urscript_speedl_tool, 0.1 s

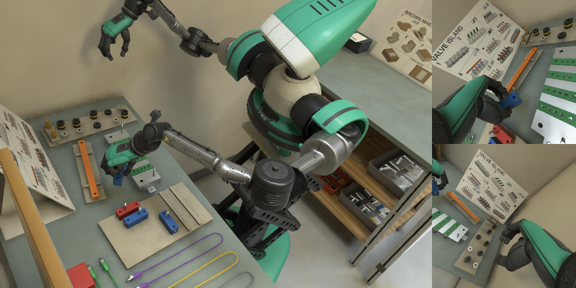R -230 678 1099, 0 100 -1, -81 -1 -59, 30, tips 15 24 124, 24 69 125, 6 69 125, -10 40 66, -21 39 59. L -151 848 730, 0 100 -1, 100 0 -2, 19, tips 15 -30 124, 24 -64 125, 6 -65 125, -10 -42 56, -22 -42 51. Base. Camera 1801, 11 68 72, 99 -16 0

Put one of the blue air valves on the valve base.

speedl(in_tool([0.000, 0.000, 0.000, 0.00, 0.00, 0.00]), a=5) # right
rq_move(175) # right
set_thumb([0.000, 0.000, 0.000]) # right
set_index([0.000, 0.000, 0.000]) # right
set_middle([0.000, 0.000, 0.000]) # right
set_ring([0.000, 0.000, 0.000]) # right
set_little([0.000, 0.000, 0.000]) # right
speedl(in_tool([0.169, -0.043, 0.025, 0.06, -0.02, 0.97]), a=5) # left
rq_move(242) # left
set_thumb([0.000, 0.000, 0.000]) # left
set_index([0.000, 0.000, 0.000]) # left
set_middle([0.000, 0.000, 0.000]) # left
set_ring([0.000, 0.000, 0.000]) # left
set_little([0.000, 0.000, 0.000]) # left
set_base([0.000, 0.000, 0.00])
